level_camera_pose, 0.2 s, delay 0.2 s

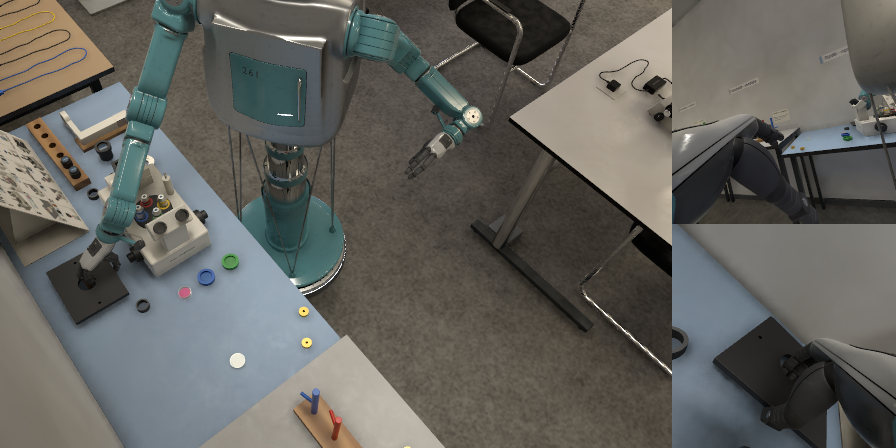R -548 1447 755, 0 100 0, -79 0 -62, 47, tips 15 14 124, 21 76 125, 4 76 125. L 295 1320 1065, -68 67 -28, 21 55 80, 96, tips 15 12 123, 21 -106 124, 4 -106 125. Base. Camera 1471, 5 84 54, 100 -6 0
R363862439500600500421500438047t500500500i500500500m500500500 L574830516432567472521555580096t500500500i500500500m500500500 B500500500

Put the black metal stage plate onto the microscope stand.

R363861439500600500421500438029t504546485i499470491m500483496
